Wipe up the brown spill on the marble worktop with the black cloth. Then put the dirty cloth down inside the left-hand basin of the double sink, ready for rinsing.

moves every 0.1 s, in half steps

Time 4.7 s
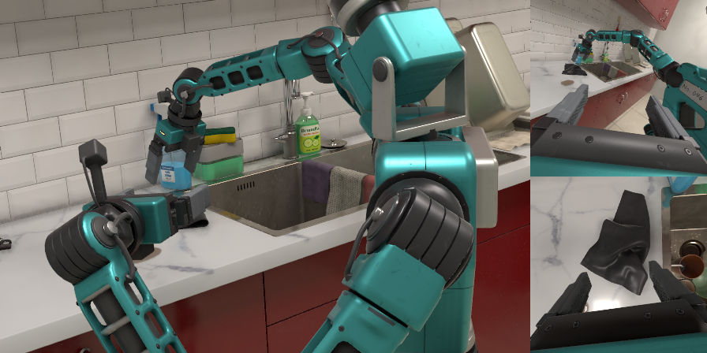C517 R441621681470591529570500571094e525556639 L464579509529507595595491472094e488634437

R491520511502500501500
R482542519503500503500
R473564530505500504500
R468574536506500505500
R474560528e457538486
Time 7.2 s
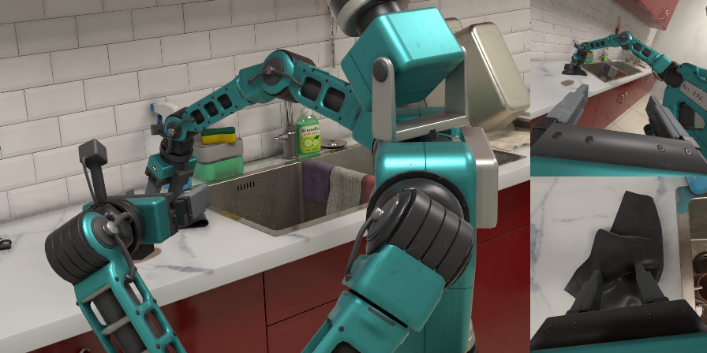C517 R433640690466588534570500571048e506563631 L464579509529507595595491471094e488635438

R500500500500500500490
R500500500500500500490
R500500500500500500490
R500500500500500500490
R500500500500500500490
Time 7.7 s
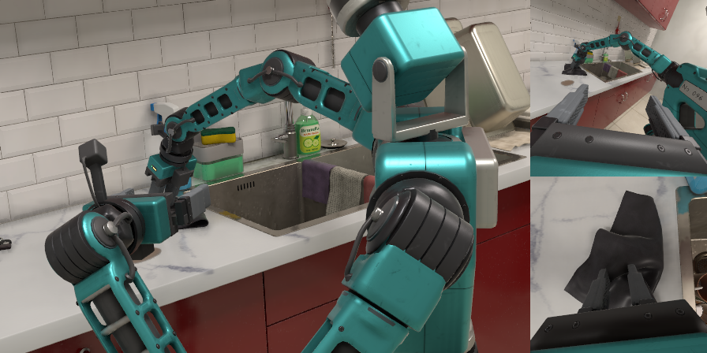C517 R433640690466588534570500571028e506563631 L464579509529507595595491471094e488635438

R500500500500500500490
R500500500500500500490
R500500500500500500490
R500500500500500500491
R500500500500500500494
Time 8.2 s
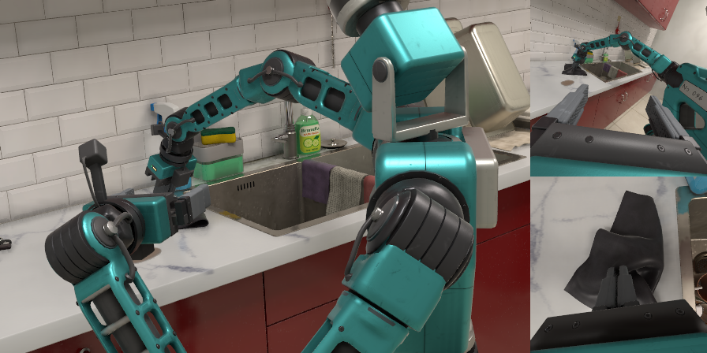C517 R433640690466588534570500571002e506563631 L464579509529507595595491471094e488635438

hold
hold
hold
hold
hold
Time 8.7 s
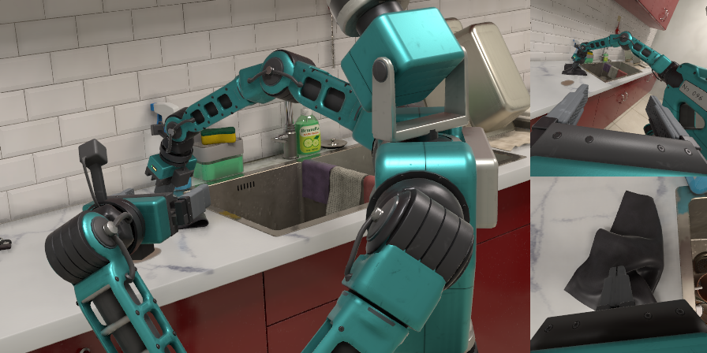C517 R433640690466588534570500571000e506563631 L464579509529507595595491471094e488635438

hold
hold
hold
hold
hold
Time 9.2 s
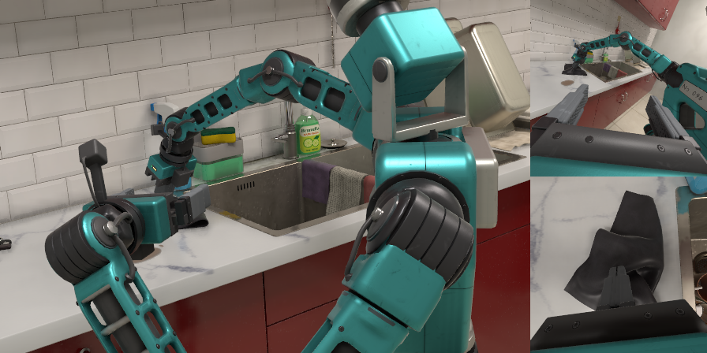C517 R433640690466588534570500571000e506563631 L464579509529507595595491471094e488635438

hold
hold
hold
hold
hold
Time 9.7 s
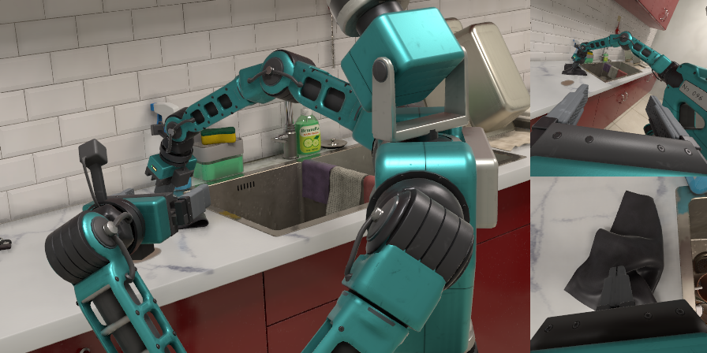C517 R433640690466588534570500571000e506563631 L464579509529507595595491471094e488635438

hold
hold
hold
hold
hold
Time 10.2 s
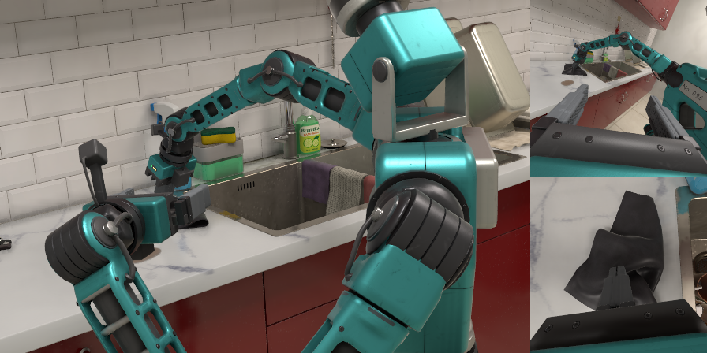C517 R433640690466588534570500571000e506563631 L464579509529507595595491471094e488635438

hold
hold
hold
hold
hold
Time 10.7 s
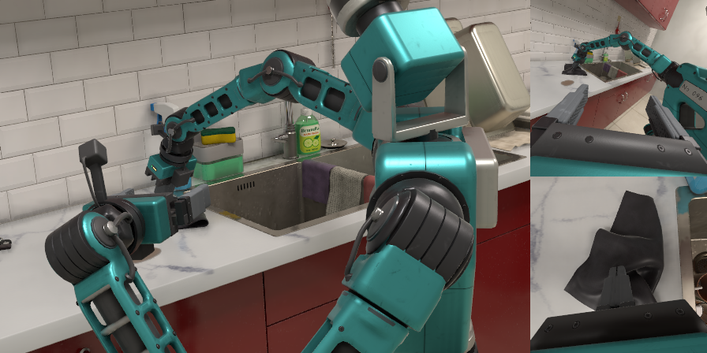C517 R433640690466588534570500571000e506563631 L464579509529507595595491471094e488635438

hold
hold
hold
hold
hold
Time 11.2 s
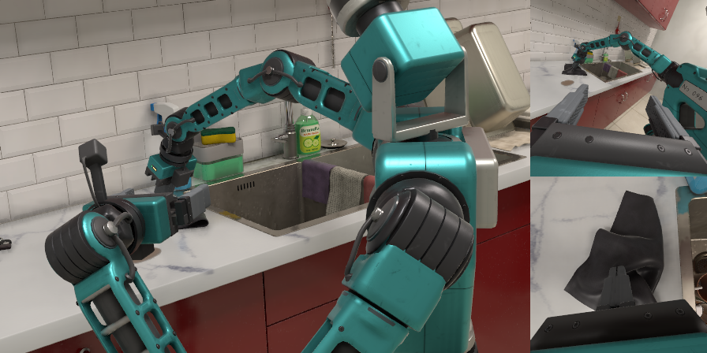C517 R433640690466588534570500571000e506563631 L464579509529507595595491471094e488635438

hold
hold
R499488502500500500540e490490490
R496472502502500501540
R494460501503498503540
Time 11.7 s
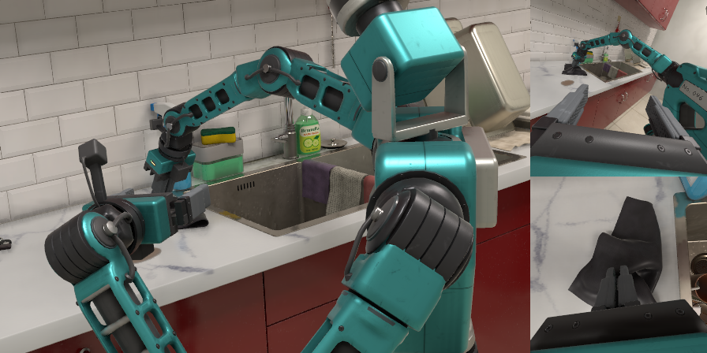C517 R433637690465587534570500571008e505561629 L464579509529507595595491471094e488634438

R497460500502498501540
R497466500500500500540
R497474500502500501540
R499486502502500501540
R499496502500500500540
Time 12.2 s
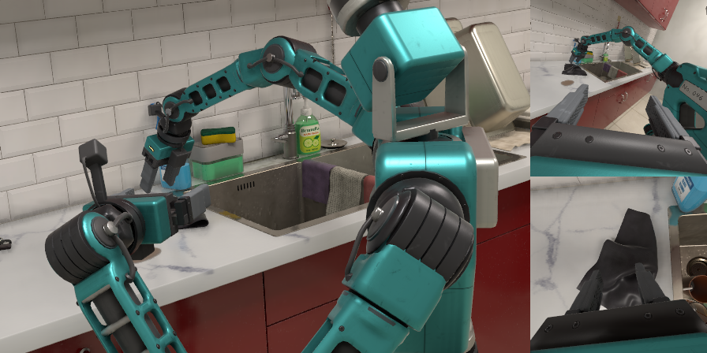C517 R432629690464587535570500572053e507557629 L465579509529507595595491471094e488634438

R499500502500500500540
R500500500500500500532
hold
hold
hold
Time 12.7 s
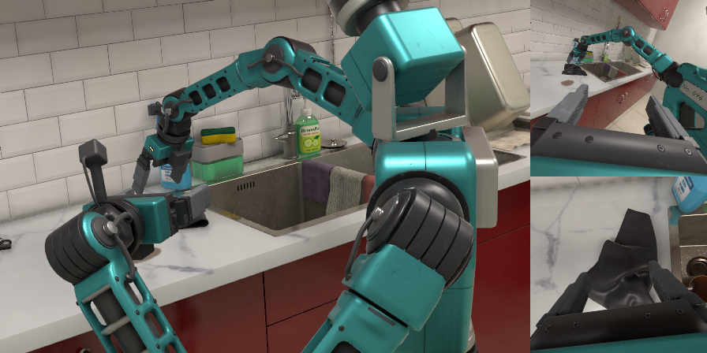C517 R432629690464587535570500572094e507557629 L464579509529507595595491471094e488634438

hold
R500504500 L500504500
R500518500e500518500 L500518500e500518500
R500534500e500536500 L500534500e500534500
R500548500e500544500 L500546500e503544500
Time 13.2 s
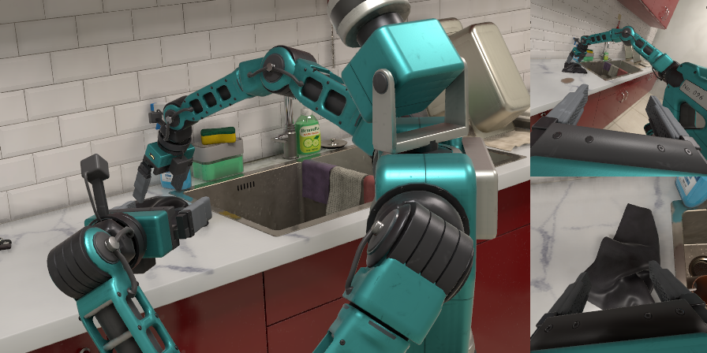C517 R432633690464587535570500572094e507561629 L465583509529507595595491472094e488639437

R498548499e497544500 L500548500e506544499
R500546500e499544502 L500546500e503544500
R500542500e500542500 L500542500e500542500
R500536500e501538498 L500536500e497538500
R498522499e501530498 L500524500e492530501
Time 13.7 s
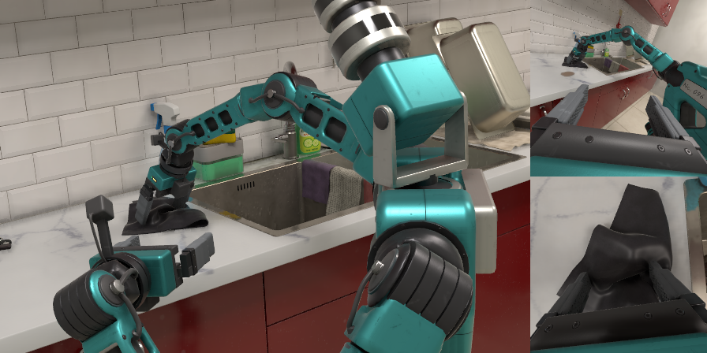C517 R432646690464587535570500572094e506573629 L465596509529507595595491471094e489650437

hold
hold
hold
hold
hold
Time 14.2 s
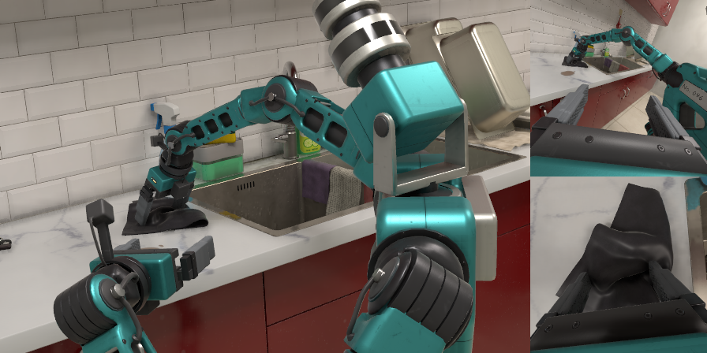C517 R432646690464586535570500572094e507574628 L465597509529507595595491471094e488652438

R500504500
R499506502
R499506502499500502490
R500506500499500502490
R500508500497500500490
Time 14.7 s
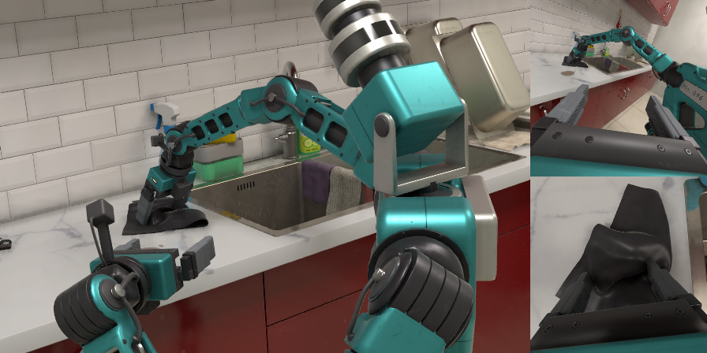C517 R432646690464586536570500572085e507574629 L465597509529507595595491471094e488652438

R499508502497500500490
R500508500497500500490
R500508500500500500490
R498510499499500502490
R498510499497500500490
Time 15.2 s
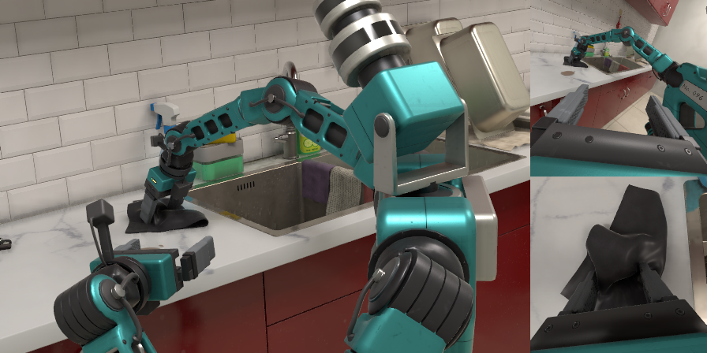C517 R432646691464586536570499571065e506575629 L465597509529507595595491471094e488652438

R498510499497500500490
R498510499497500500490
R498512499497500500490
R498510499497500500490
R500510497497500500490
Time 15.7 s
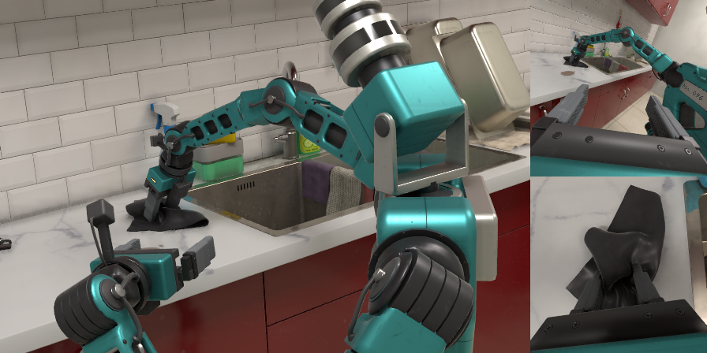C517 R432646691464586536570499571041e506575629 L465597509529507595595491471094e488652438

R500512497497500500490
R498512499497500500490
R498512499497500500490
R500512497497500500490
R500512497497500500490
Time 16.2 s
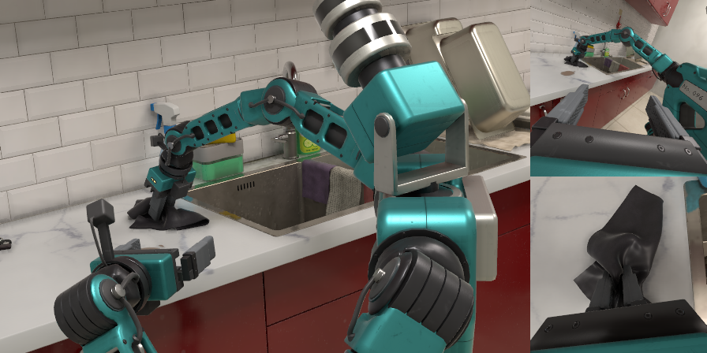C517 R432646691464586536570499571018e506575629 L465597509529507595595491471094e488652438

R500512497497500500491
R500512497497500500492
R500512497497500500494
R500512497498500499494
R500512497498500499495
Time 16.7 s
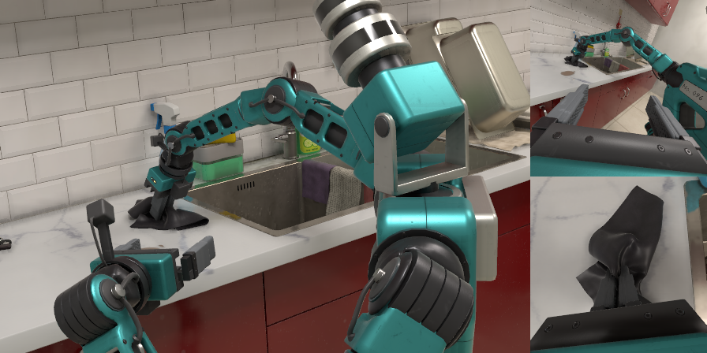C517 R432646691464586536570500571010e506575629 L465597509529507595595491471094e488652438

R500512497497500500495
R500512500497500500495
hold
hold
R499488494497498497500
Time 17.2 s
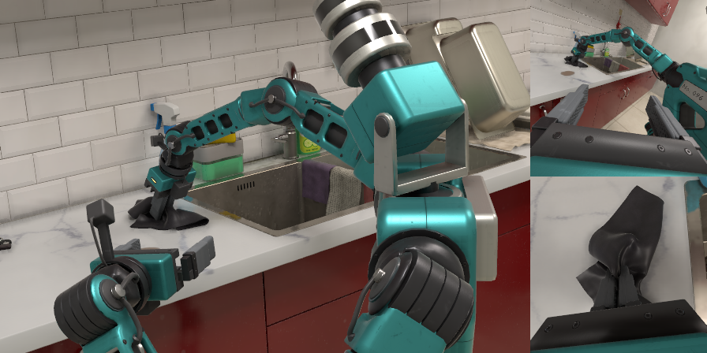C517 R432646691464586536570500572010e506575629 L465597509529507595595491471094e488652438

R500460490495496496500
R499424489497494497500
R498402483497490497500
R501408464495486493500e522458495
R503428443494482492500e530460499
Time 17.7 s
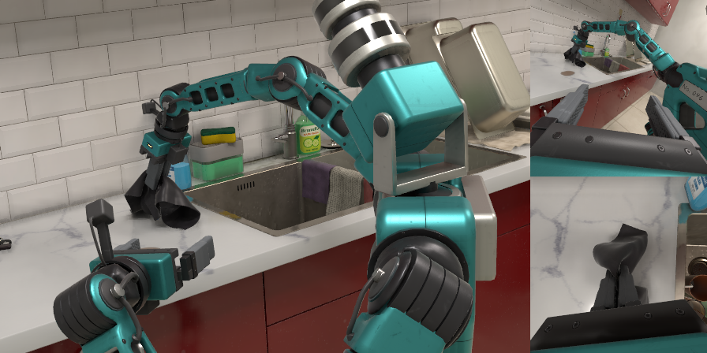C517 R432627686465589530564500577010e510566627 L464597509529507595595491471094e488652438

R504464420490478490500e533466501
R505502403490474487500e530476504
R504540407490478490500e521488507
R504568423492484494500e514506511
R502586447e503518513
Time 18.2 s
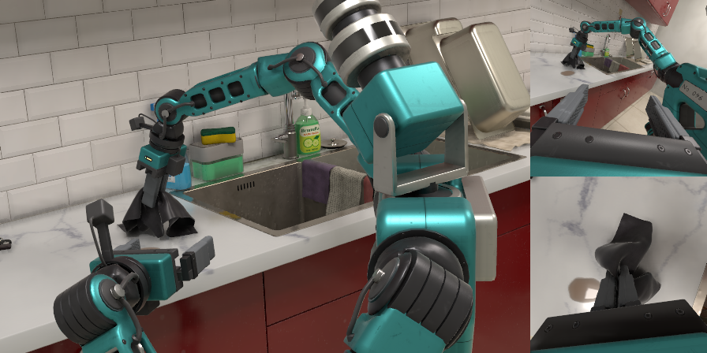C517 R433633661469594516548501588009e517561629 L465597509529507595595491471094e488652438

R501590467498496499500e491522508
R501572483500498500500e488520505
R500550490
R501526496
hold
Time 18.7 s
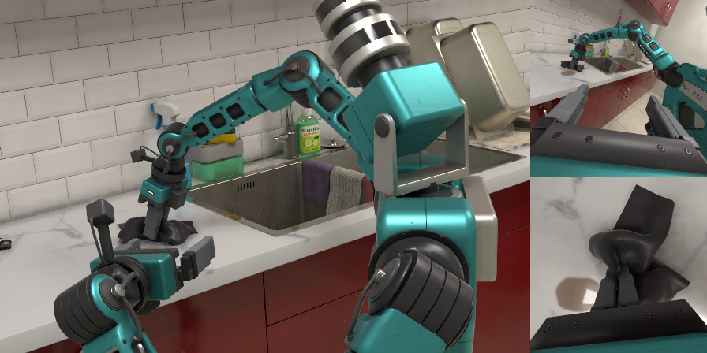C517 R433646658468593517547500588009e515565630 L465597509529507595595491471094e488652438

R503510500
hold
hold
R501510496
R492510472
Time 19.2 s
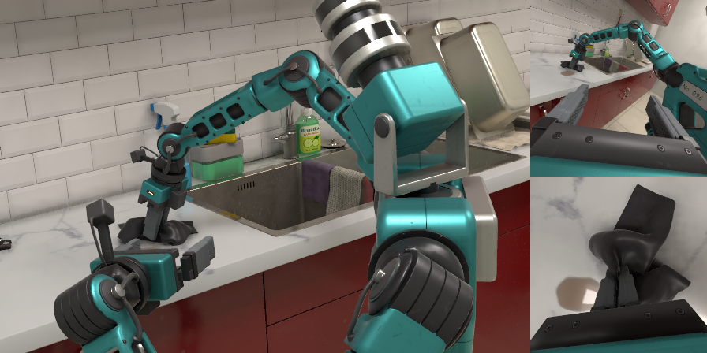C517 R432646657468593517547500588009e514565629 L465597509529507595595491471094e488652438

R479510444
R465508419
R457508410
R457510405
R459510402
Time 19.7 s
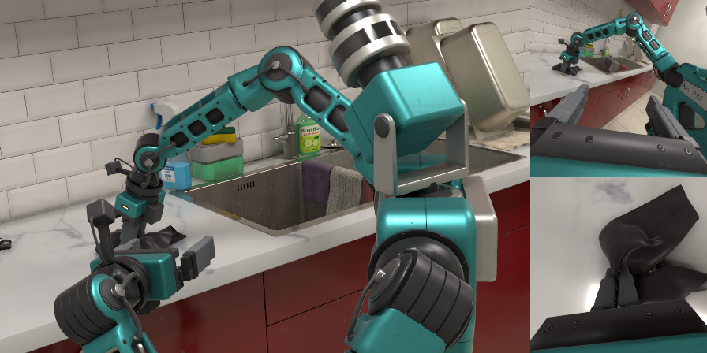C517 R423646635469593517547500588010e505561619 L465597509529507595595491471094e488652438

R465508411
R475510433
R502510481
R531510531
R551512570
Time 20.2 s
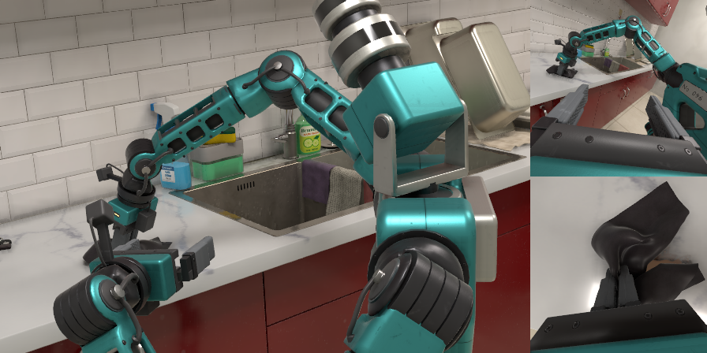C517 R422646629468593516547501588009e505563621 L465597509529507595595491471094e488652438

R558512587
R561514592
R561514592
R559514582
R547516562
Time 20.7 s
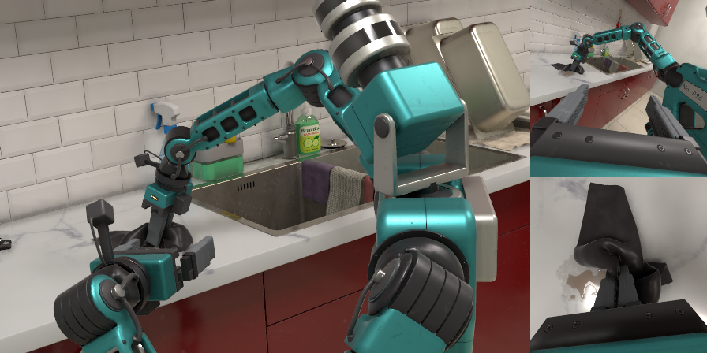C517 R437646650467593516547502588009e520565633 L465597509529507595595491471094e488652438

R521516512
R494514464
R476514426
R465514404
R462514398
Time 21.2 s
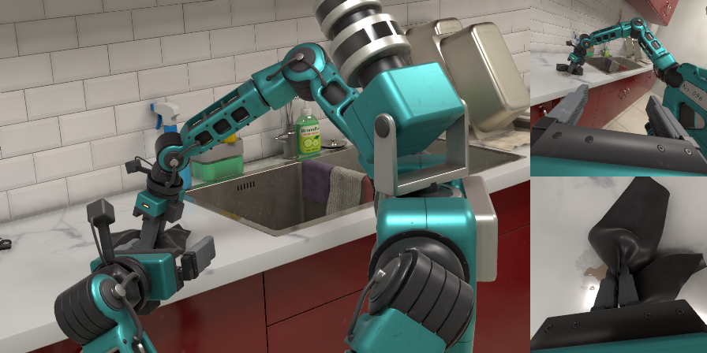C517 R433646639468593518547500588010e516561628 L465597509529507595595491471094e488652438

R461512400
R466512409
R476512428
R504512480
R531512531
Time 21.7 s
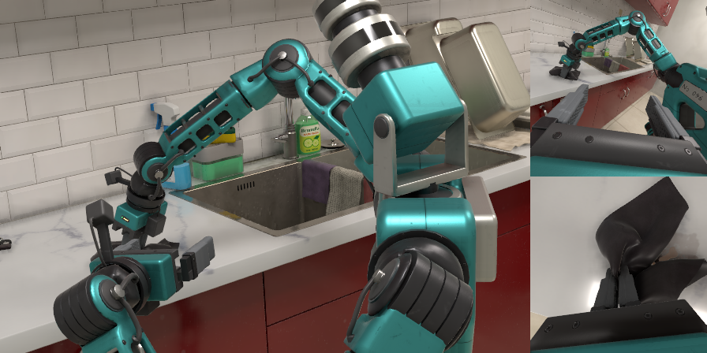C517 R427646622468593517547501588009e507558619 L464597509529507595595491471094e488652438

R552514569
R559514588
R563514593
R563516593
R558516584
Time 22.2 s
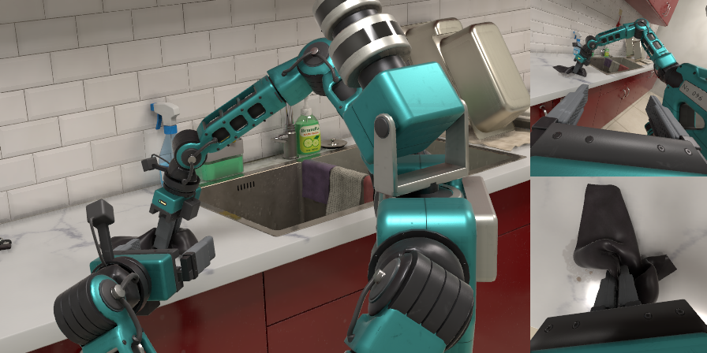C517 R442646643467593516547502588009e523560631 L465597509529507595595491471094e488652437

R549516564
R523516513
R495516462
R476514423
R464514405
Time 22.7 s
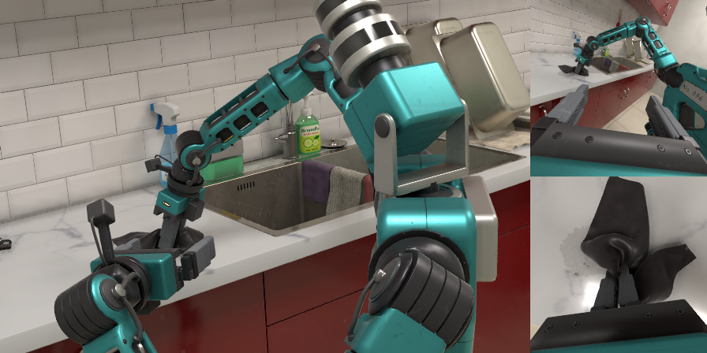C517 R442646637468593518547499588010e523558630 L465597509529507595595491471094e488652438

R461514400
R464512400
R469512409
R478512430
R501512480
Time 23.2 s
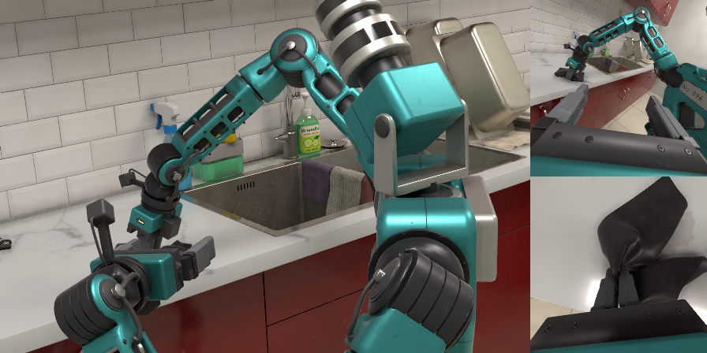C517 R434646616468593518547499588010e511553618 L465597509529507595595491471094e488652438

R529512531
R552514569
R561514589
R560514597
R556514596
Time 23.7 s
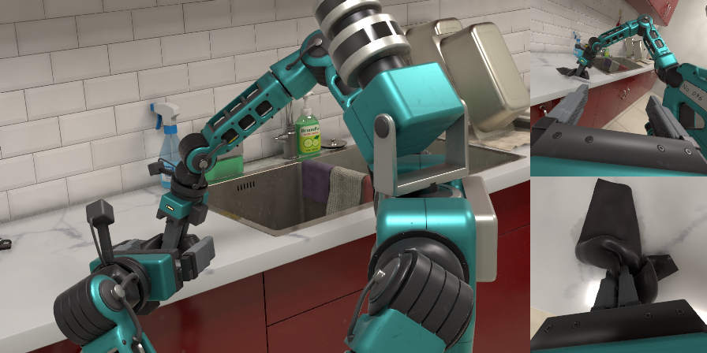C517 R446646635467593516547502588009e524555629 L465597509529507595595491471094e488652437

R549514588
R541514573
R526514544
hold
R508514509
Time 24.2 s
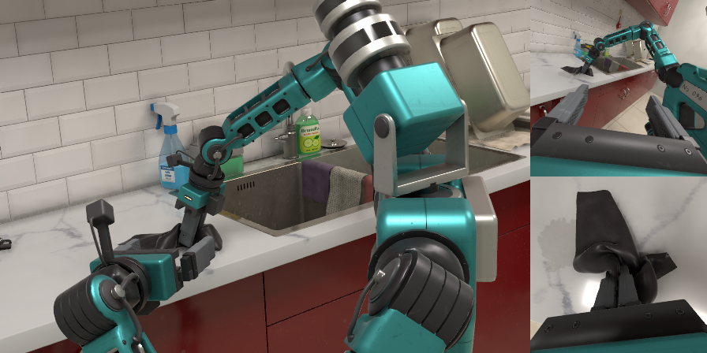C517 R452646646467593516547501588009e534559635 L465597509529507595595491471094e488652438

hold
R508510509
R514492514501504496500
R521470522501508496500
R527442527503510497500
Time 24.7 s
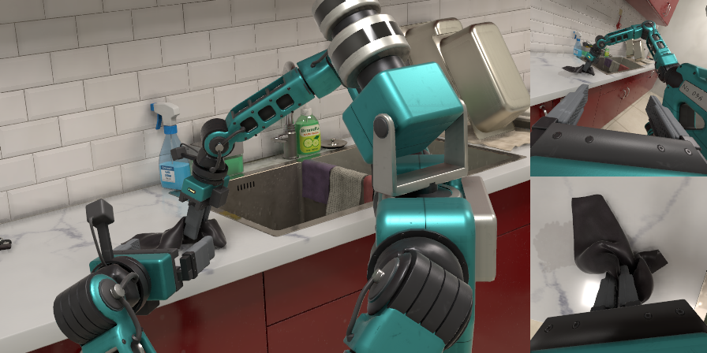C517 R455642650470594518550500586009e537558635 L464597509529507595595491471094e488652438

R533424532503512497500
R539422537503514497500
R547426544503516497500
R553434549505516497500
R559442554505516497500
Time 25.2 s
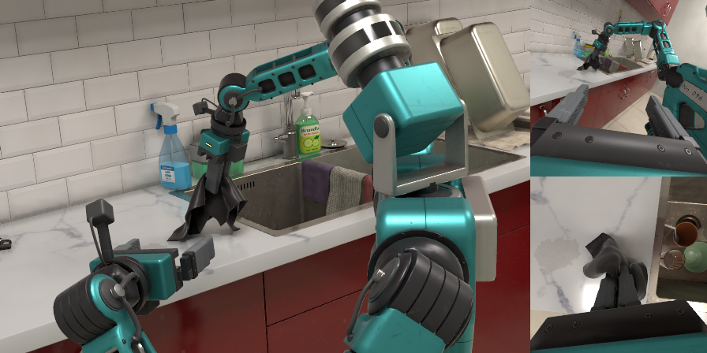C517 R468622661475594525561496579009e550553633 L464597509529507595595491471094e488652438

R562452559504516495500
R567460563504516495500
R569472565504516495500
R570478566505516497500
R570482566505514497500
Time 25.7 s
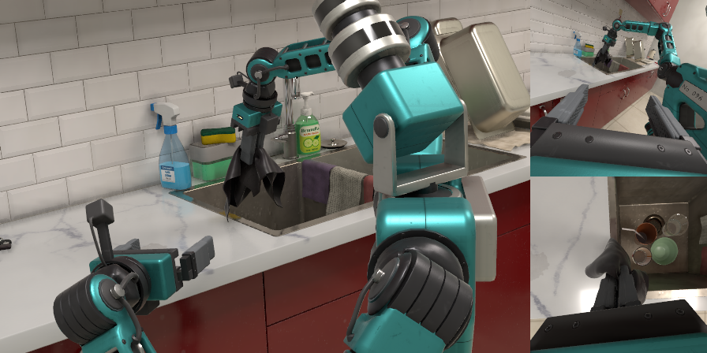C517 R486613678481593531572492569009e563552632 L464597509529507595595491471094e488652438

R566482562505514497500
R554486550503512497500
R540490536503508497500
R520496519
hold
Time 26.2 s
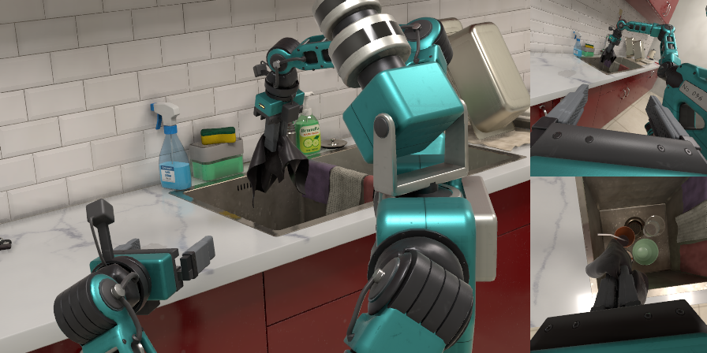C517 R497611688485593534576489564009e568553632 L465597509529507595595491471094e488652438

R500500500500502500500
hold
R500498500500502500500
hold
R500500500
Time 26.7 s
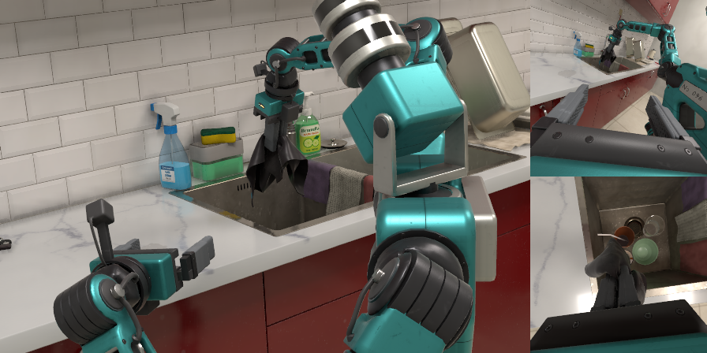C517 R497610688485593534576489564009e568553632 L464597509529507595595491471094e488652437

hold
hold
hold
hold
hold
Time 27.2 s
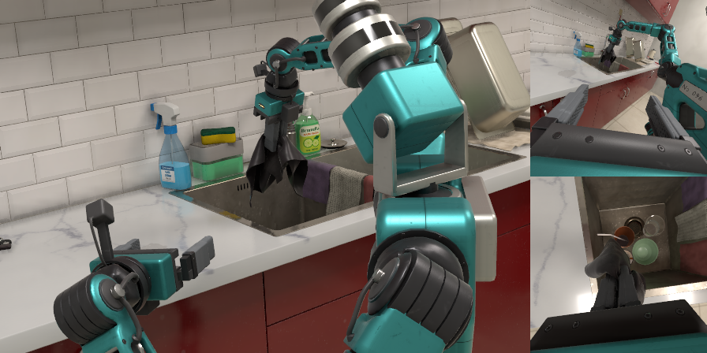C517 R497611688485593534576489564009e568553632 L464597509529507595595491471094e488652437

hold
hold
hold
hold
hold
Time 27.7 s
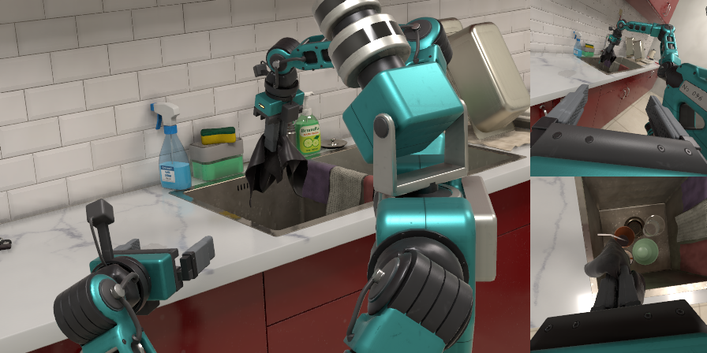C517 R497611688485593534576489564009e568553632 L464597509529507595595491471094e488652437

hold
hold
hold
hold
hold
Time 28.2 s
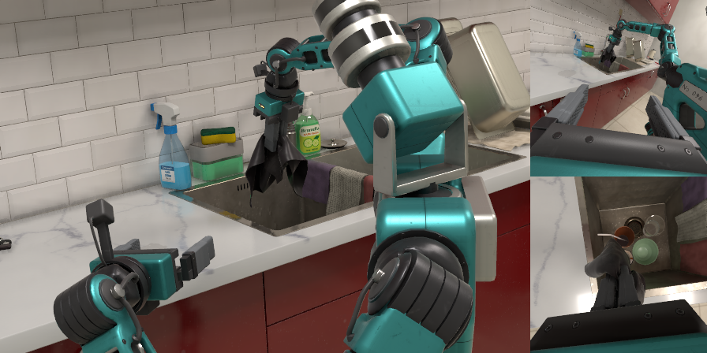C517 R497611688485593534576489564009e568553632 L464597509529507595595491471094e488652438

R520502517500504497500
R543504533498508496500
R563506549497510495500
R575506560496512492500
R580508563495514491500
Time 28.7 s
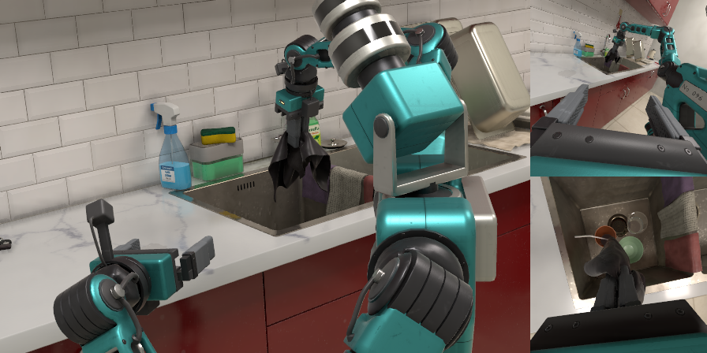C517 R510612699491594532580488559009e570556633 L464597509529507595595491471094e488652437

R583508563495514491500
R584510564495514491500
R583516563496516489500
R577532561496516489500
R568548556496514489500
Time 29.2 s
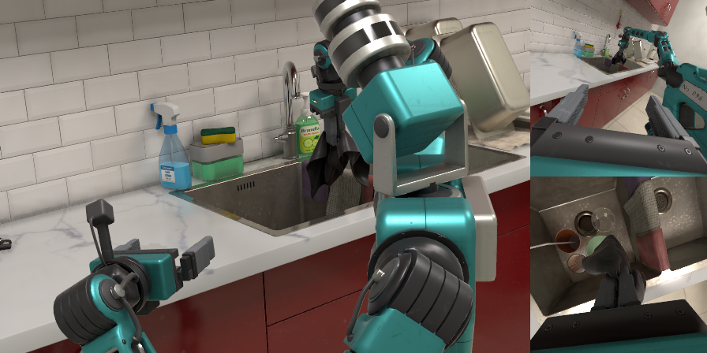C517 R532616716503596527586484549009e569563638 L464597509529507595595491471094e488652437

R554566545498510493500
R536580532
R519588518
R508592509
R503594505
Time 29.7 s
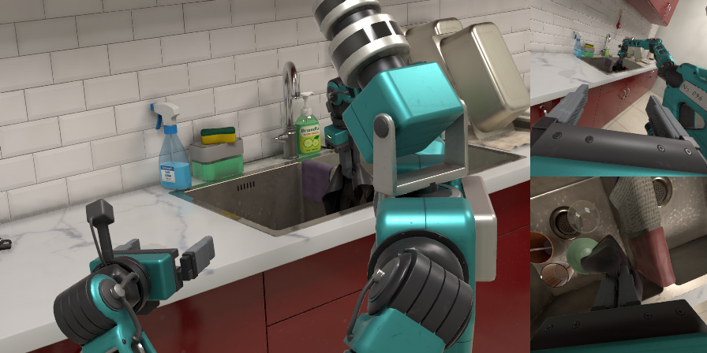C517 R541641724507596526587482545009e567575643 L464597509529507595595491471094e488652437

R501594506
R499594504
R502594504
R502594504
R502592504
